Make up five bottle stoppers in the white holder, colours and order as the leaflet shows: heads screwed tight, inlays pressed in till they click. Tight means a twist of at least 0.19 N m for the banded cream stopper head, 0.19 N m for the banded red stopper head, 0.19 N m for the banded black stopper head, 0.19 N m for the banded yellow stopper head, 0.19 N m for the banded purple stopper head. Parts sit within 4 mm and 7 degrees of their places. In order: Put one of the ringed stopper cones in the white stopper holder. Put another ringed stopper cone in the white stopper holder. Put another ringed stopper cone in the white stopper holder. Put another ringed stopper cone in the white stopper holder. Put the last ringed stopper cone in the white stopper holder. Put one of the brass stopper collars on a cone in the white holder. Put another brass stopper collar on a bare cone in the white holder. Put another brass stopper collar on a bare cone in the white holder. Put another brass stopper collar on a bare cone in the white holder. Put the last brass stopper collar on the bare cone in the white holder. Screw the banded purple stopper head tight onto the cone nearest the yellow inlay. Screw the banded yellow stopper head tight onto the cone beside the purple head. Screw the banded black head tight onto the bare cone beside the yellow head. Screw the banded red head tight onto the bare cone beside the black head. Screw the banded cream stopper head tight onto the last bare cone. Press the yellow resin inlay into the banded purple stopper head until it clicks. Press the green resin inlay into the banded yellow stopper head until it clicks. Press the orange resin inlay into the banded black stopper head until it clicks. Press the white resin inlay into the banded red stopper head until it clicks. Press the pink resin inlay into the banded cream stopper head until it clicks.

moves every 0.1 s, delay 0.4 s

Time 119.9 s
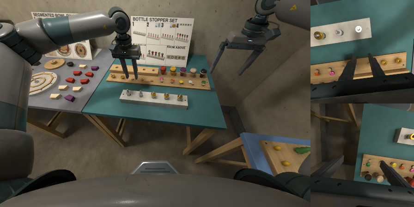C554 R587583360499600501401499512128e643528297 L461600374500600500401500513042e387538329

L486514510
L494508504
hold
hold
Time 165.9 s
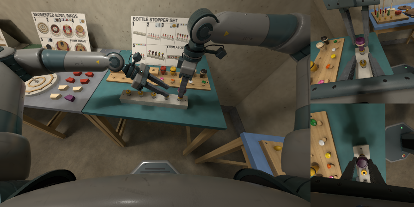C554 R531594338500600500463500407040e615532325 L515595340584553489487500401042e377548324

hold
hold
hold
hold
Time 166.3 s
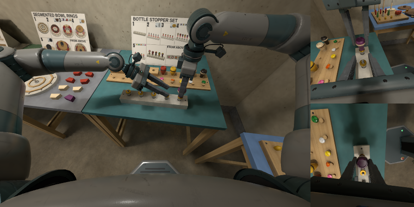C554 R531594338500600500466500406040e615532325 L515595340584553489487500401042e377548324

R500502499500523500500
R500504499500546500500e500496499
R500505499500566500500e501492498
R500505499500575500500
R501505499500578500500
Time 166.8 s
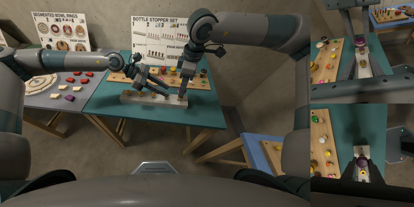C554 R531594338500600500463500407040e615532325 L515595340584553489487500401042e377548324

R501505499500579500500e499491498
R501505499500580500500e499490498
R501505498500580500500e498490498
R501505498499581500500e498490498
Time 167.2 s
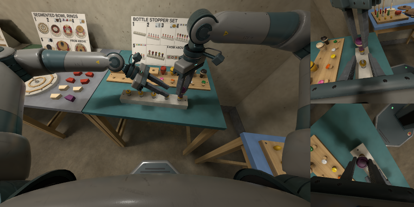C554 R531594338500600500416500445040e615529325 L515596340584553489487500401042e377549324

R500505498499581500500e499490498
R500505499499582500500e498489498
R500505499500583500500e498489498
R501505499500584500500e498488497
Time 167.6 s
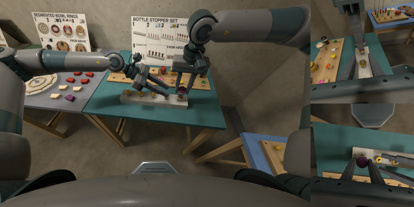C554 R531594338500600501403500525040e615525324 L515596340584553489487500401042e377549324

R501504499500584500500e498488497
R501504499500584500500e498488497
R501504498500583500500e497487497
R501504498500583500500e496487497
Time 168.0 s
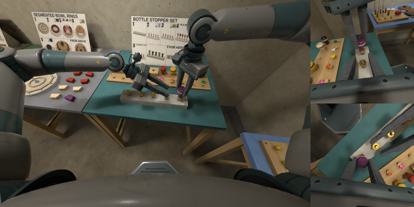C554 R531594338500600500456500590040e614521323 L515596340584553489487500401042e377549324

R501504498500584500500e495486497
R501504498499584500500e495486497
R500504498499584500500e494485497
R501504498499584500500e495484496
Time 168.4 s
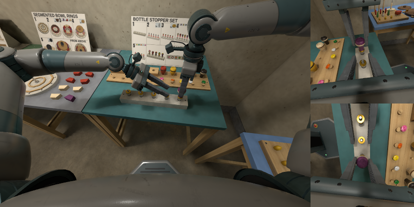C554 R531594338500600500551500586040e613515321 L515596340584553489487500401042e377549324

R500504499500584500500e493485497
R501504499500584500500e493483496
R501504499500583500500e491482496
R501504498499583500500e491481495
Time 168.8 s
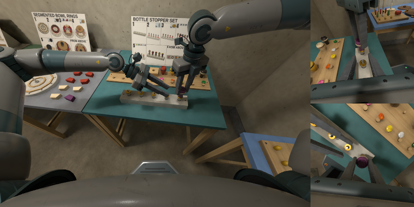C554 R531594338500600500599500516040e612510319 L515596340584553489487500401042e377549324

R501504498499583500500
R501502499499571500500
R501500499499551499515
R501499499499529499511
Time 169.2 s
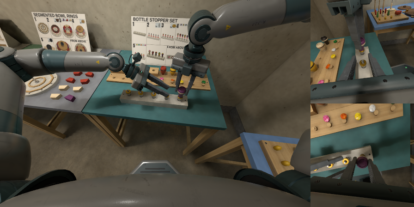C554 R531595338500600501582501443040e611505318 L515596340584553489487500401042e377549324

R500499499500514499500
hold
hold
hold
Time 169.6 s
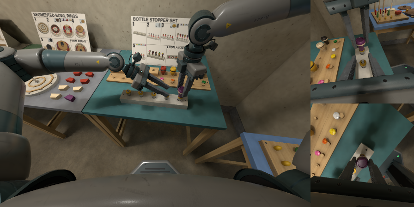C554 R531595338500600500526500403054e609499316 L515596340584553489487500401042e377549324

hold
R500499499500496500500
R500499499500476500500
R500498499500453500500
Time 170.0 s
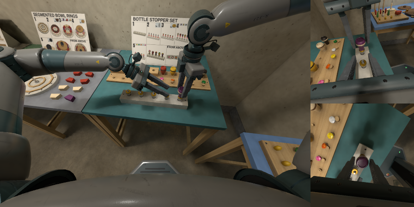C554 R531594338500600500518500402051e608498316 L515595340584553489487500401042e377548324

R501499499500435500500e508519507
R501499499500425500500
R500499499500421500500
R500499499500420500500e507522507
R500499499500419500500
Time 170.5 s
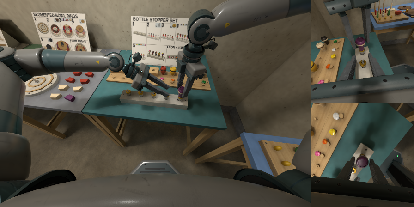C554 R531594338500600500536500407051e608500316 L515595340584553489487500401042e377548324

R500500499500419500500e506520506
R500500499500419500500
R500500499500419500500
R500499499500419500500e504519506
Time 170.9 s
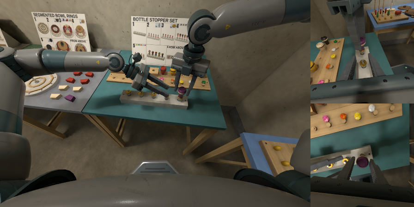C554 R531594338500600500596500471051e611508319 L515596340584553489487500401042e377549324

R500499499500419500500
R500499499500419500500
R500500499499419500500e502517505
R500500499500419500500
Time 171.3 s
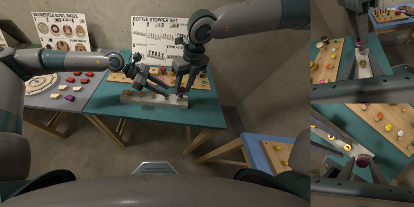C554 R531594338500600500584500553051e613514321 L515595340584553489487500401042e377548324

R500500499500419500500
R500499499500419500500e501516505
R500499499500419500500 L501500499
R500499499500420500500 L507503498
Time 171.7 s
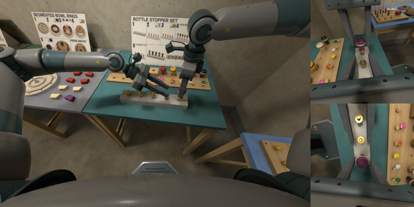C554 R531594338500600500515500599051e614519322 L515596340584553489487500401042e377548324

R500499499500420500500e500515504 L514508497
R500500499500419500500 L523512497
R501500499500419500500 L528516496
R500499499500419500500e499514504 L531518496
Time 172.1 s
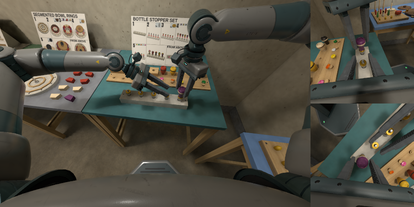C554 R531594338500600500435500576051e615524323 L515596340584553489487500401042e378549324

R500499499500419500500 L532519495
R500499499500419500500e498512504 L529518495
R500499499501422500500 L524516495
R500499499501439500500 L516511497
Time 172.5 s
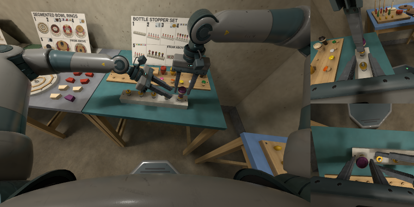C554 R531594338500600500400500501051e615528324 L522599339584553488487500401042e384549328

R500500499501460500460 L509506498501499500460
R499499499500479500460 L504502498501499500460
R499499499500491499460 L501499498500500500460
R499500499500497499490 L500499499500500500490
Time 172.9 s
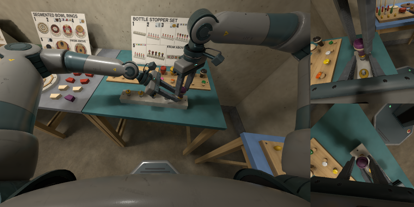C554 R531594338500600500425499433051e615531325 L529605338584553488487499401042e391549332

R500500499500499500490 L500499499500500500490
R500500499500500500490 L500499499500500500490
hold
hold
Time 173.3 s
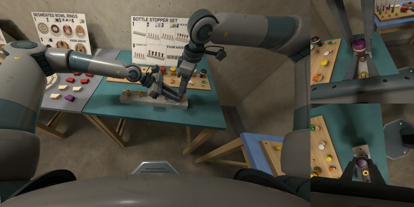C554 R531594338500600500453500412040e614533325 L532606338584553489487500401026e393549333

hold
hold
hold
R500502499500524500500e500496499 L500501499
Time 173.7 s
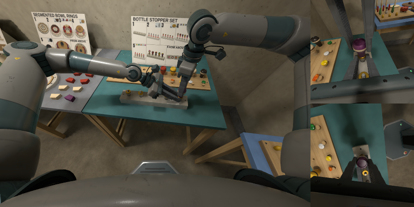C554 R531594338500600500454500411040e615533325 L532606338584553489487500401026e394549333

R500504499500548500500 L500502499
R500504499500569500500
R500504499500578500500e500491498 L500502499
R500504499500581500500e499489498
R500504499500583500500e498488498
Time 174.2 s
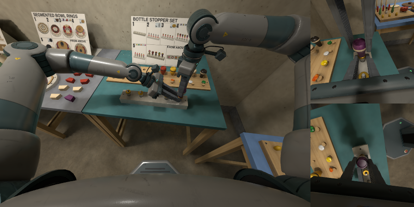C554 R531594338500600500445500416040e614532325 L532606338584553489487500401026e394549333

R500504499500583500500e499489498
R500504499500583500500e498489498
R500504499500583500500e498489498
R500504499500583500500e500488497
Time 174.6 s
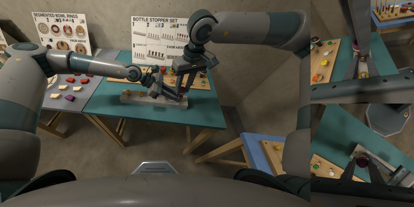C554 R531594338500600500400500491040e615528325 L532606338584552489487500401026e393550333

R500504499500584500500e500488497
R500503499500584500500e498489498
R500503499500584500500
R500503499500583500500e499487497
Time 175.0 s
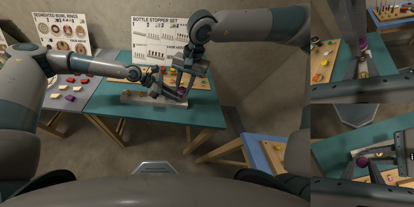C554 R531594338500600500422500562040e614525324 L532606338584552489487500401026e393550333

R500503498500583500500
R500503498500583500500
R500503498500583500500e496486497
R500503499500583500500
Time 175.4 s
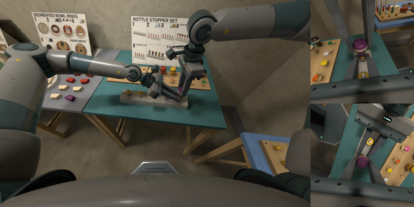C554 R531594338500600500498500600040e614520323 L532606338584552489487500401026e393550333

R500503499500584501500e496485496
R500503499500581500500
R500503499500564500500
R500502499500543500500e497491498
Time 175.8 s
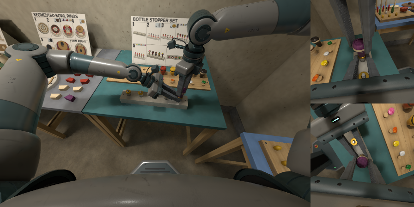C554 R531594338500600501574499567040e613516321 L532606338584552489487500401026e393550333

R500501499500523500500
hold
hold
hold
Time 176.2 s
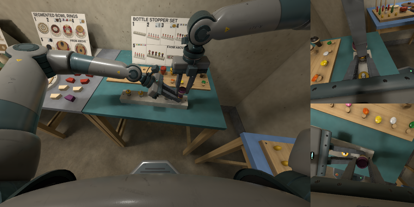C554 R531595338500600500600500496039e612511320 L532607338584553488486500401026e393551333

hold
hold
R500501499500519500500
R500501499500537500500
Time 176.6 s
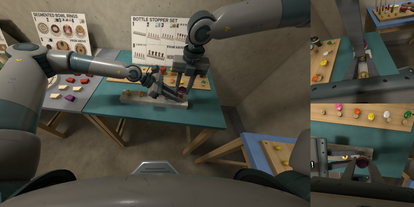C554 R531595338500600500598500483039e612509319 L532607338584553488486500401026e393550333

R500501499500553500500
R500501498500557500500e494487497
R500501498500547500500
R500501499500533500500
R500499499500519500500 L500498500
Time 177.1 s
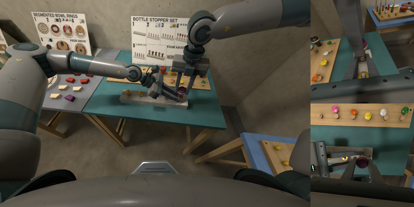C554 R531595338500600500595500469039e612508319 L532607338584553488487500401026e393550333

R500497499500509500515 L500496500500499500516
R500497499500504500514
hold
R499498499500501500500
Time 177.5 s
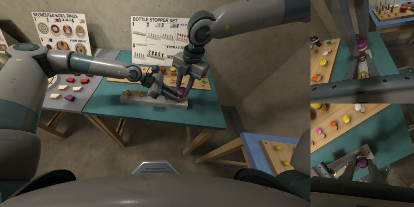C554 R531595338500600500566500425039e610504318 L532607338584553488486500401026e394550333

hold
hold
R500499499
hold
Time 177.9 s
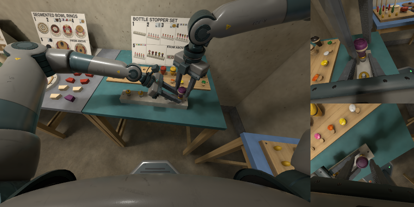C554 R531595338500600500562500422053e610504317 L532606338584553489487499401042e393549333

hold
R500491499 L494495500
R500484499500498500500 L486491501
R500477501500488500500 L476485502
R499475503500475500500 L468482502
R499476512500458500500 L463481503
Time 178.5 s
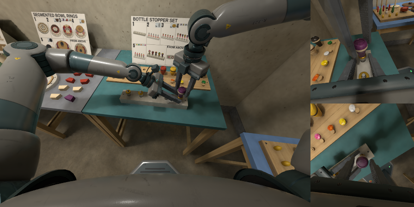C554 R531594338500600500562500422053e610504317 L532606338584553489487500401042e393549333

R499478521500444500500 L462483503
R499484531500436500500 L462486503
R499491538500432500500 L462489504
R499498541500431500500 L463491504e471505479
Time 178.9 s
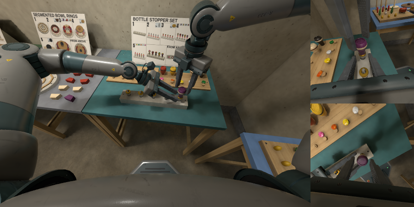C554 R531588338500600500573500431053e611503316 L525602339584553489487500401042e385549328

R499503543501431500500 L463492503e471505478
R499506543501432500500 L463493503
R499508543501432500500 L467494502
R499510542501432500500 L471495502
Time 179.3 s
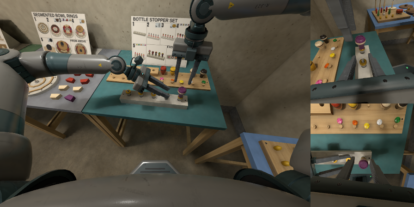C554 R531583348500600499600500490053e610509320 L513598340584553489487500401042e374551322

R498511543501431500500e484525517 L479497501
R499513542501431500500e483523516 L487498501
R499513542501431500500e481522516
R500513542500431500500e480522515
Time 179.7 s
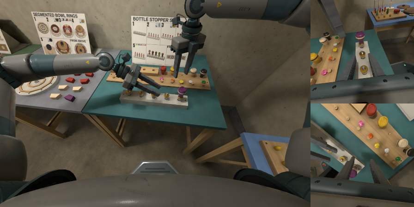C554 R531585360500600499586500551053e608515324 L503596341584553489487500401042e368552316

R500513542500431500500e480522514
R499513542501432500500e478521514
R499513541501433500500e477519513
R499512540501433500500
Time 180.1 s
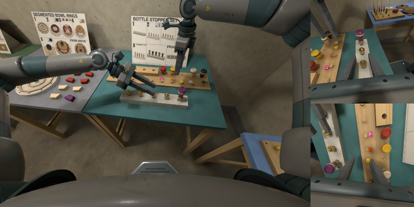C554 R530589374500600500522500598053e602524330 L498595342584553489487500401042e364553313

R499511537501433500500
R499510533501433500500
R500511525501438500500
R500512516501447500500
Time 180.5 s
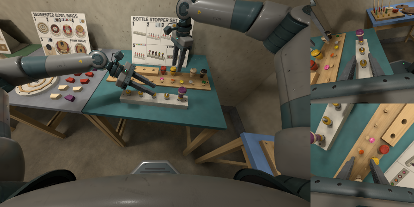C554 R530593386500600499460501592053e597529333 L498595342584553489487500401042e364553313

R501509508501462500500
hold
hold
R500500499
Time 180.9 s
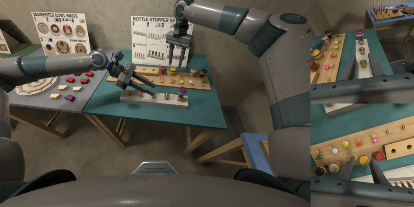C554 R530597397500600500408500538053e589534337 L498596342584553489487500401042e364553313

R500500499500499500500
hold
hold
R500507499
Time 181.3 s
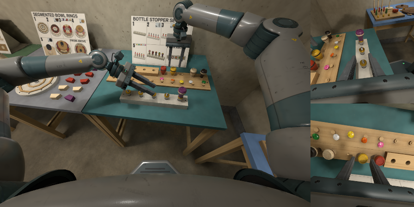C554 R530599399500600500401500514053e589536337 L498595342584553489487500401042e364553313

R499514498
R499521498
R499522499
R500519499
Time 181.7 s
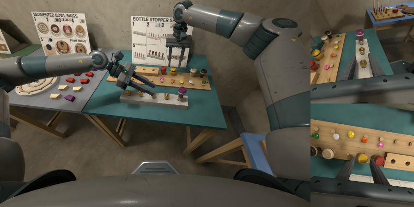C554 R529599399500600500401500513053e589536337 L498595342584553489487500401042e364553313

R500513499
R500508499
hold
R501501499
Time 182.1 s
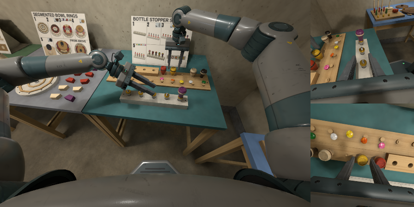C554 R529605399500600500401500513053e589539338 L498595342584553489487500401042e364553313

R501499499500500500460
R501499499500500500460
R501499499500500500460
R500499499500500500490
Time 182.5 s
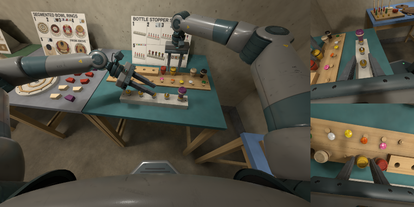C554 R529608399500600500401500513053e589541338 L498595342584553489487500401042e364553313

R500499498500500500490
R500499498500500500490
hold
R501499499
hold
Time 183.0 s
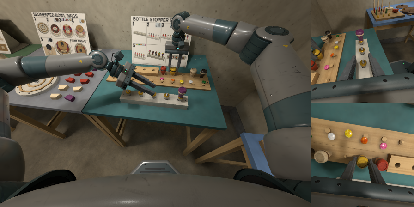C554 R529608399500600500401500513040e589541338 L498595342584553489487500401042e364553313

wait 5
R501499499
hold
hold
R501492499
R501485497500499500500
R499478491500493500500
R496476481500486500500
R492477465500475500500
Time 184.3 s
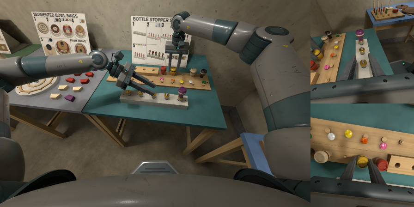C554 R529608399500600500401500513040e589541338 L498595342584553489487500401042e364553313

R488478450500465500500e518487492
R486480439500459500500e521489491
R485481433499456500500e519488491
R484481430499455500500
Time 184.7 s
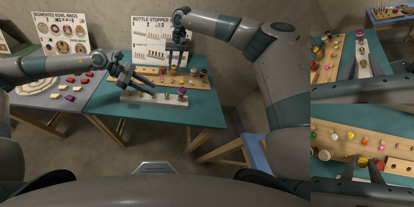C554 R528601395500600500400500501040e591537337 L498595342584553489487500401042e364553313

R484482429498454500500
R484482429499454500500
R484483429499454500500
R484485431499454500500
